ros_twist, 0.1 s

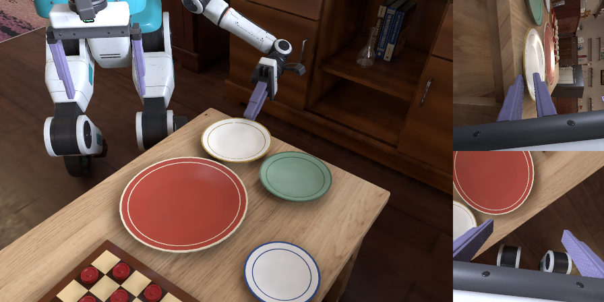R 435 71 678, 0 0 -100, 0 -100 0, 128. L 250 397 456, 82 -48 -31, 27 -15 95, 18. Camera 1153 229 1115, -75 9 -65, 11 99 1

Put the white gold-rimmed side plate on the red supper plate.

right_twist: {linear: {x: 0.000, y: 0.000, z: 0.000}, angular: {x: 0.00, y: 0.00, z: 0.00}}
right_gripper: {position: 0.128}
left_twist: {linear: {x: 0.033, y: -0.019, z: 0.001}, angular: {x: 0.00, y: 0.00, z: 0.00}}
left_gripper: {position: 0.018}
